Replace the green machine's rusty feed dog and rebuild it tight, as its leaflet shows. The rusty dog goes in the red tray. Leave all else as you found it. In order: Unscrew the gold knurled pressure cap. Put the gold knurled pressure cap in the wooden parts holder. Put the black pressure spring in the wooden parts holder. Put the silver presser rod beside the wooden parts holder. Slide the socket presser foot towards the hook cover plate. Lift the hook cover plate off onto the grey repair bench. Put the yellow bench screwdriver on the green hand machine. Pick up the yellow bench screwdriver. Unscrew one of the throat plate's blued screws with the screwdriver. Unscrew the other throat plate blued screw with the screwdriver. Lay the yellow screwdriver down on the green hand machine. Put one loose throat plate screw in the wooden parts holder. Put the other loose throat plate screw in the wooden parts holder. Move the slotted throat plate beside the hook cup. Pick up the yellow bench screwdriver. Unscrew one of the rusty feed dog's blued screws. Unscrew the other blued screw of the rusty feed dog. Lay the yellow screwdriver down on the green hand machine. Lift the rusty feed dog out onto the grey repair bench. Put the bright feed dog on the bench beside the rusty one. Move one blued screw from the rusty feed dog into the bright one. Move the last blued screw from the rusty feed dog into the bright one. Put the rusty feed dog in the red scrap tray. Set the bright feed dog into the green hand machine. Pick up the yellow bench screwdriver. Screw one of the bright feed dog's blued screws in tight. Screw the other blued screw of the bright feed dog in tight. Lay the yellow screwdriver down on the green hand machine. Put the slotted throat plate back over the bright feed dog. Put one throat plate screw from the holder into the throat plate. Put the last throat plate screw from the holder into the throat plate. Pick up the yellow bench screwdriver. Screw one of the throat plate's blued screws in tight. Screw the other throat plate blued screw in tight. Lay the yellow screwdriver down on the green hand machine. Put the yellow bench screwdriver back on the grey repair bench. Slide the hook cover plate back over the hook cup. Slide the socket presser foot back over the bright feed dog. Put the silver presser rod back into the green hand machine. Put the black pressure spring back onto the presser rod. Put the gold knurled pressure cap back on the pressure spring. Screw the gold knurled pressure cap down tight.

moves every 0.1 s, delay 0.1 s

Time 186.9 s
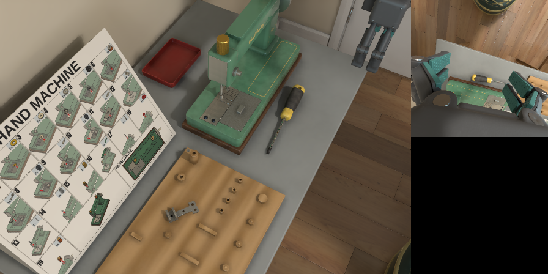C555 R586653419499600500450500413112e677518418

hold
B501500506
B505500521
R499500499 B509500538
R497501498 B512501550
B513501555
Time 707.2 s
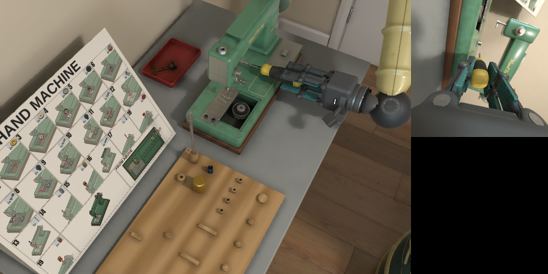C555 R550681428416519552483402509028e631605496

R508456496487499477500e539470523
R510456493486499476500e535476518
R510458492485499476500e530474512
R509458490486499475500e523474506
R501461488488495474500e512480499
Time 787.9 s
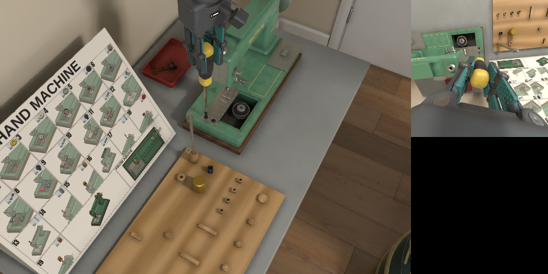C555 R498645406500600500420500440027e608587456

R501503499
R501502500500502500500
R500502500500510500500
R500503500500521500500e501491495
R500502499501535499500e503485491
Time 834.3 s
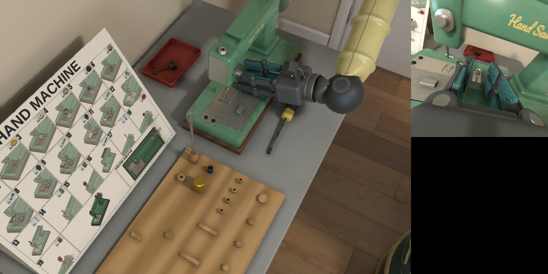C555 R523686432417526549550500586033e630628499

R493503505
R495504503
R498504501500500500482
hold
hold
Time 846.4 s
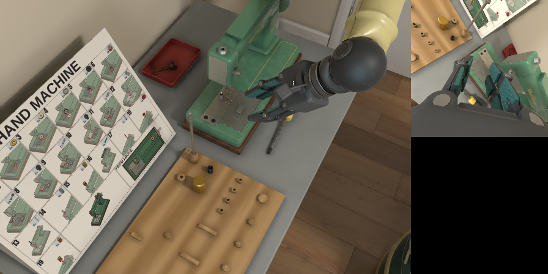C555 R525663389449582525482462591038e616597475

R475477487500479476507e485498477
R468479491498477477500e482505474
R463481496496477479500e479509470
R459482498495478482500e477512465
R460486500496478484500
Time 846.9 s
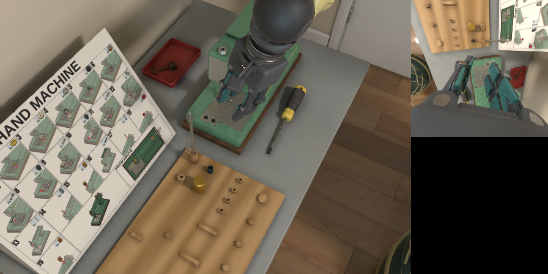C555 R509651384484598507434484573035e605600459

R462491502497480487500
R471499503498485492500
R481505505500490498500
R491505504501494501500
R497502502
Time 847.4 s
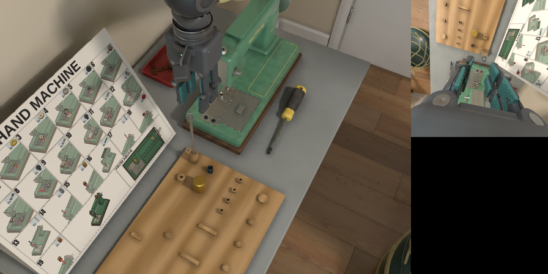C555 R493649386501600500414501551035e597604443

hold
hold
R500507500500500501490
R500513499500500500485
R500515499
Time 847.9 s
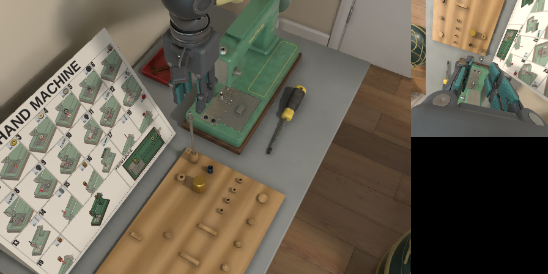C555 R493651386500600500413500550025e597606444

R499513500
R500511500
R501509500
R500506500
R500502500500500500503
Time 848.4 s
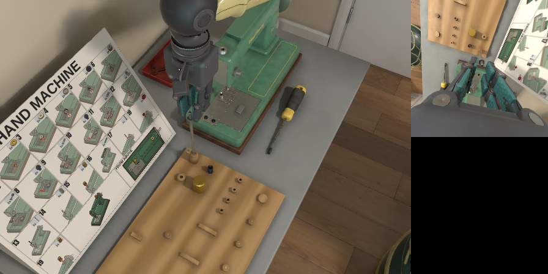C555 R493658385500600500413500550020e597608444

R501500500500500501503
R501499500500500501480
R500499500
hold
hold
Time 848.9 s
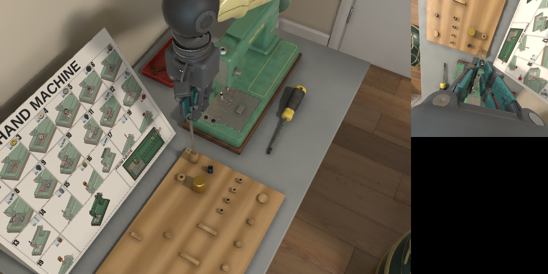C555 R493658386500600500413499550005e597608445

hold
hold
R500491500
R500481500
R501475500
R501473501
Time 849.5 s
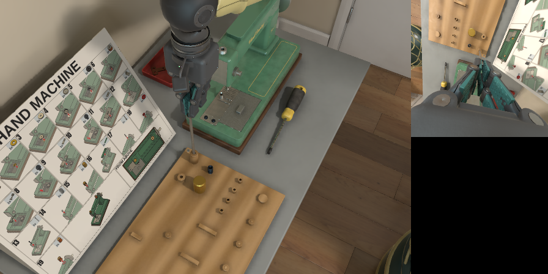C555 R493653386500600500413500550004e597605444

R501466503
R503459506
R505449507
R506442509
R506442512
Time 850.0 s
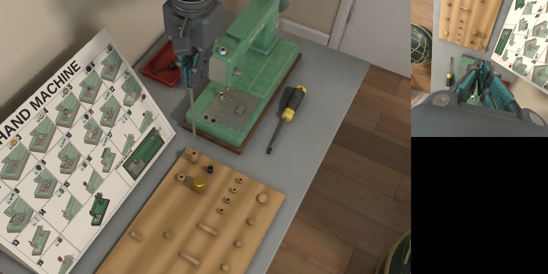C555 R494629389499600500414499550004e600593442

R508447517500500500500
R511459527
R515470537
R517480543e520484531
R517486544e521486532
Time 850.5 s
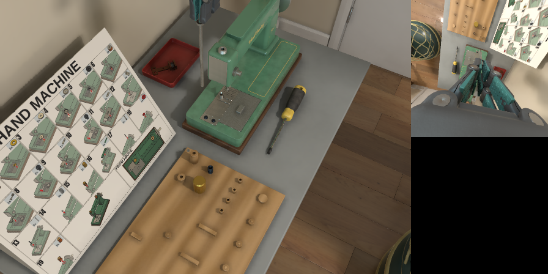C555 R500606403499600500414499550004e608582451

R517494542e520494534
R516504537
R512508529
R508506518
R504502507
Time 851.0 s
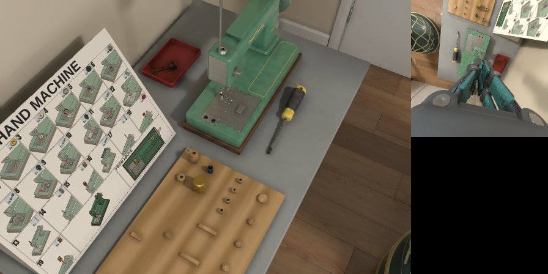C555 R509606423499600500414500550004e617581467

R501500501
hold
hold
hold
R500502499
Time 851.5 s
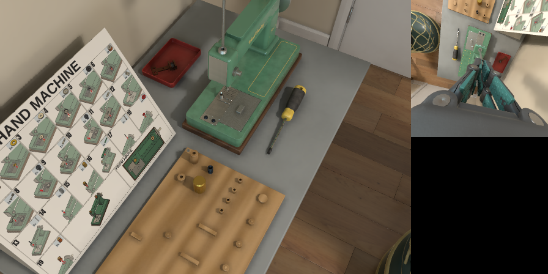C555 R509607424500600500414500550004e617581467

R500504500
R500505501
R500504500
R500504499
R500504499
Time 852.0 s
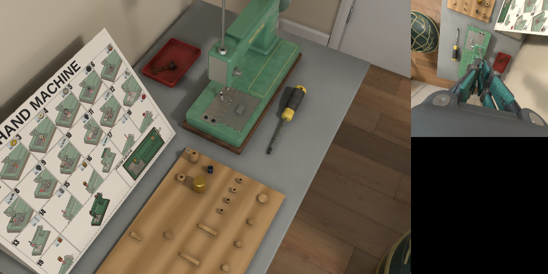C555 R509609424500600500414500550004e617582468

R500503500
hold
hold
hold
R501508499
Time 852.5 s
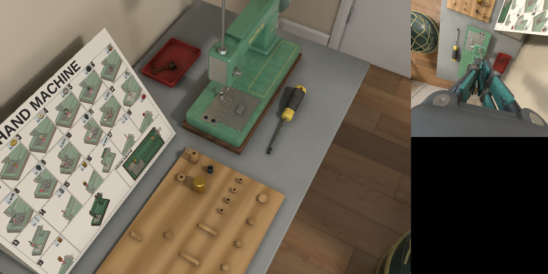C555 R509610424500600500414500550004e617583468

R501517500
R500522500
R499521500
R500521499
R500521499
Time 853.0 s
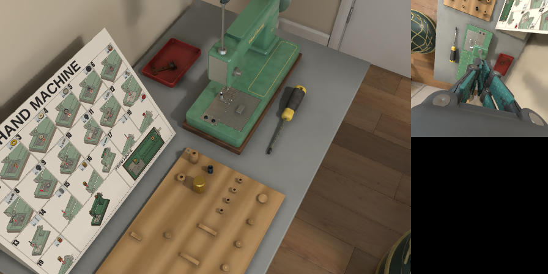C555 R509621424500600500414500550004e617588472

R500522500
R500522500499500500500
R500522500
R500522500
R500522500
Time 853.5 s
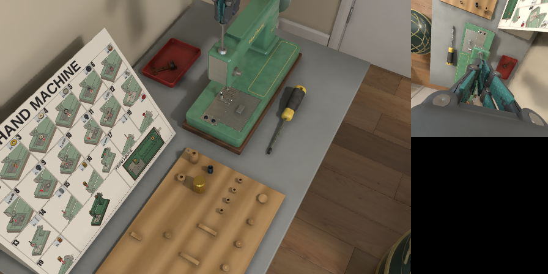C555 R509634424500600499413500550004e617593475

R500522500
R500520500
R500516500
R499509500
hold
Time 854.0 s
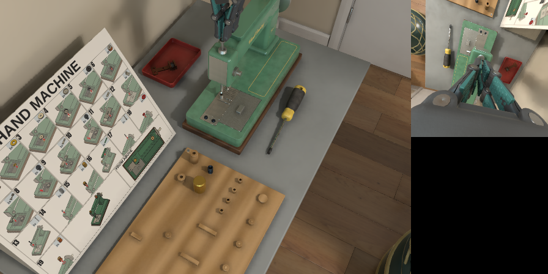C555 R509643424500600499413500550004e617597477

hold
hold
R500502500
R499504500
R499505500500501500500
R500500500500500500500
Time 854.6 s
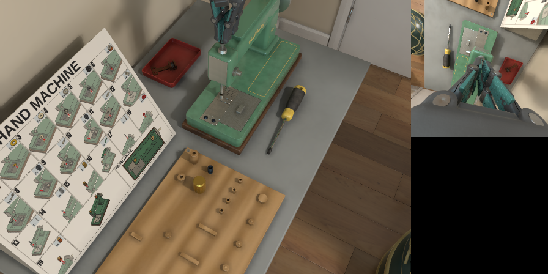C555 R509644424500600499414500550005e617598477

hold
hold
hold
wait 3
R500498499502501501500
R500497498503501501500
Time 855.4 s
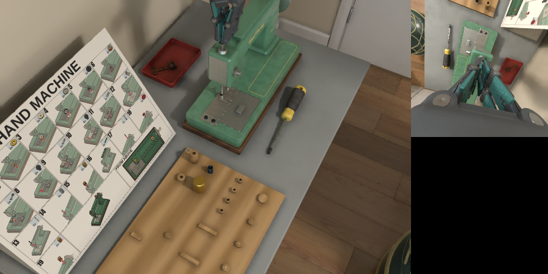C555 R509644424500600500414500550005e617597477

hold
hold
hold
R499501500
R499503500
R499505500
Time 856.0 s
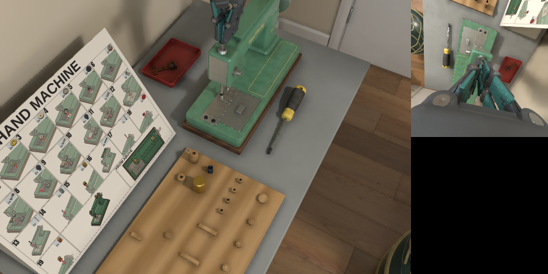C555 R509644424499600501414499550005e616597476

R499506500
R500506500
R499505500
R499505500
R500500500500500500500
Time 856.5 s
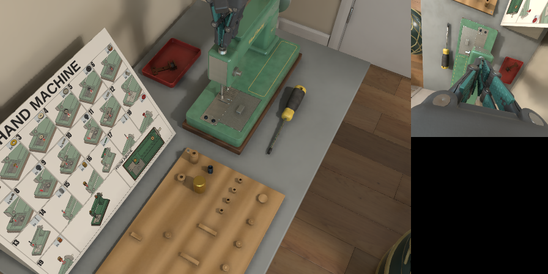C555 R509646424499600501414499550005e616598477

hold
hold
hold
hold
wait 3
R500500500498500501500
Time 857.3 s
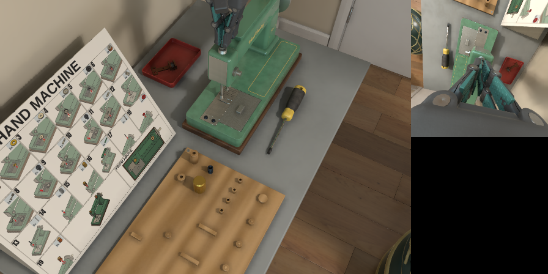C555 R509646424500600501414499550005e616598477

R500501501
R500502501
R499503500
R499504500
R500505500
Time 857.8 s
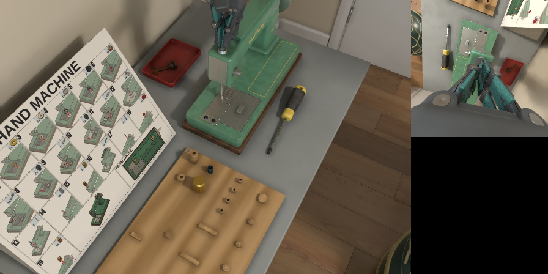C555 R509647424499600499413500550005e617599478

R500505500
R500500500500500500500
hold
hold
hold
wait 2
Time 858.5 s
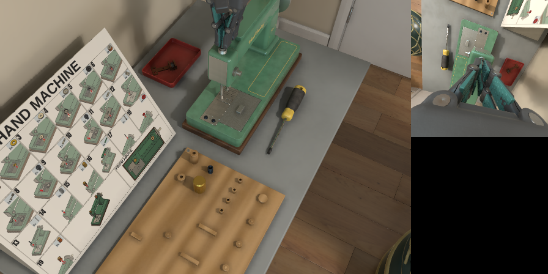C555 R509647424499600499413500550004e617599478

R500500500501500500514
R499500500501500500511
hold
hold
R501496499
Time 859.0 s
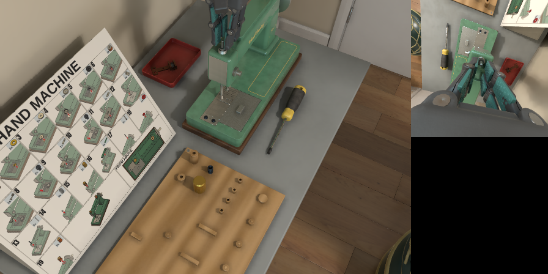C555 R509648424499600500413499550017e617599478

R501487499
R500481493500500500505
R498485477
R497493461500500499511
R495503449501500499500
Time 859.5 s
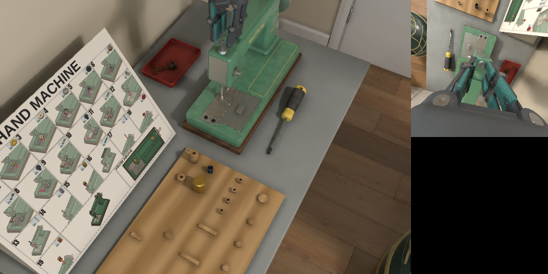C555 R508641415499600499413500550028e614595472

R495513446
R495528450
R494541460500500500503
R493550469
R494553474
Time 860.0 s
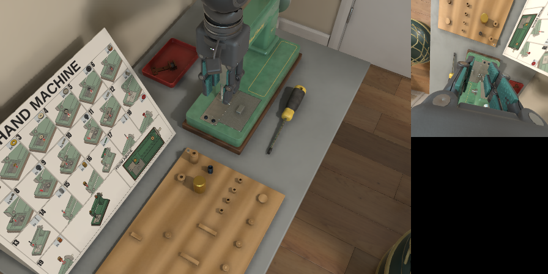C555 R505659390500600501414500550031e604602458

R494554476e487529487
R495553477e488530487
R495547481e490526488
R496538486500500500504
R499527493
